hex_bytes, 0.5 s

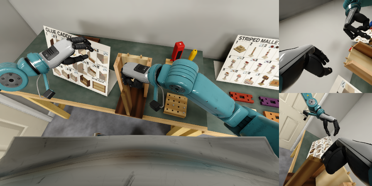R -50 391 252, -35 92 14, -74 -37 56, 0, tips 21 45 80, 17 49 125, 6 44 74. L -194 326 342, 42 65 64, -62 72 -33, 21, tips 15 -29 124, 21 -65 126, 4 -65 126. Base. Head 0 62. Camera 1479, 0 88 47, 100 0 0

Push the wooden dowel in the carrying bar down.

81D86D733800800800FFF8008008008027F77FD800800800800800800800800800C82800800800800800800800800800800800800800800
